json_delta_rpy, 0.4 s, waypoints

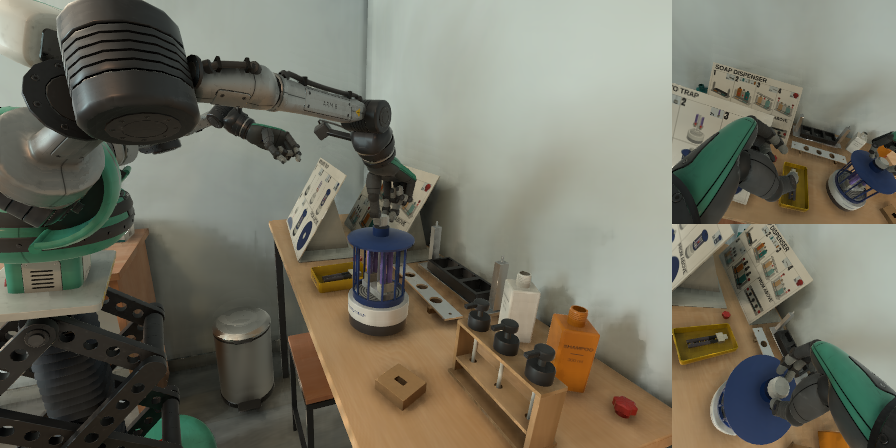R 587 -266 240, -1 1 -100, 89 46 0, 32, tips 13 22 124, 24 71 125, 6 67 124, -9 40 60, -21 39 55. L 506 54 325, 21 -74 -64, -96 -27 0, 17, tips 15 -25 124, 16 -69 125, 7 -43 74, -10 -40 66, -22 -39 60. Camera 210 -812 442, 42 85 -31, 90 -44 0

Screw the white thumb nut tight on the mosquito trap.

{"right": {"position": {"x": 0.3, "y": -0.7, "z": 0.5}, "rotation": {"roll": -0.1, "pitch": -0.2, "yaw": 47.6}, "grip": 0.38, "thumb": {"thumb_x": 1.9, "thumb_y": -1.4, "thumb_z": 0.0}, "index": {"index_x": 0.0, "index_y": 1.5, "index_z": 0.0}, "middle": {"middle_x": 0.0, "middle_y": 4.6, "middle_z": 0.9}, "ring": {"ring_x": -0.4, "ring_y": 0.3, "ring_z": 5.0}, "little": {"little_x": -0.1, "little_y": -0.7, "little_z": 2.9}}, "left": {"position": {"x": 0.7, "y": 0.1, "z": -0.2}, "thumb": {"thumb_x": 0.2, "thumb_y": -0.6, "thumb_z": 0.0}, "index": {"index_x": -0.1, "index_y": 0.3, "index_z": -0.1}, "middle": {"middle_x": -0.8, "middle_y": -0.5, "middle_z": 0.3}, "ring": {"ring_x": 0.0, "ring_y": -0.1, "ring_z": -0.6}, "little": {"little_x": 0.4, "little_y": 0.7, "little_z": -0.5}}}
